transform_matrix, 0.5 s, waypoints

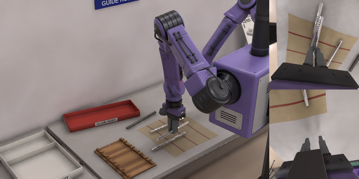R 422 -185 860, 0 0 -100, 99 -14 0, 32. L 367 77 847, 0 0 -100, 100 -2 0, 12. Base. Camera -582 1209 1815, 64 -61 -46, -70 -72 -2
right matrix: 0.140 0.990 -0.004 0.422 0.990 -0.140 -0.002 -0.185 -0.002 -0.004 -1.000 0.860; gripper: 0.032
left matrix: 0.020 1.000 -0.001 0.367 1.000 -0.020 0.002 0.077 0.002 -0.001 -1.000 0.847; gripper: 0.012
base: 0.000 0.000 0.000

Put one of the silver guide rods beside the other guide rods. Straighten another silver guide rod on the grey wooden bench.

left matrix: 0.125 0.992 0.003 0.413 0.992 -0.125 -0.006 0.031 -0.005 0.004 -1.000 0.840; gripper: 0.007
